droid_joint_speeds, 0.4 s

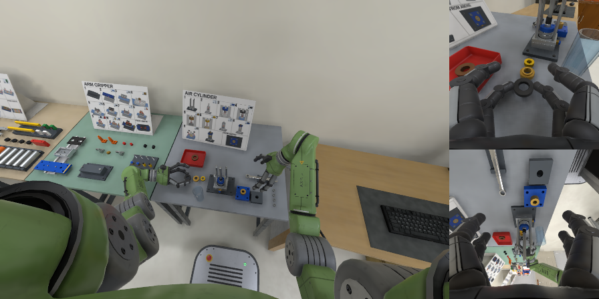R joints -1 -23 69 67 150 142 -46, 457 -90 179, 0 41 -91, -100 0 0, 119, tips 18 -68 146, 18 68 147, -18 68 147, -18 -68 147. L joints 43 15 19 31 106 -128 12, 466 266 40, 29 -89 -34, -95 -31 0, 72, tips 18 44 146, 18 -44 146, -18 -24 147, -18 23 148. Torso joints 807. Base. Camera 106 12 824, 58 8 -81, 14 -99 0

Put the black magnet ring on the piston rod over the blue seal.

[0.00, 0.00, 0.00, 0.00, 0.00, 0.00, 0.00, 0.05, 0.000, 0.000, 0.000, 0.000, 0.000, 0.000, 0.000, 0.000, 0.000, 0.000, 0.000, 0.000, -0.01, -0.41, 0.48, 0.34, 0.31, -0.33, 0.60, 0.42, 0.000, 0.000, 0.000, 0.000, 0.000, 0.000, 0.000, 0.000, 0.000, 0.000, 0.000, 0.000, -0.001, 0.000, 0.000, 0.000]
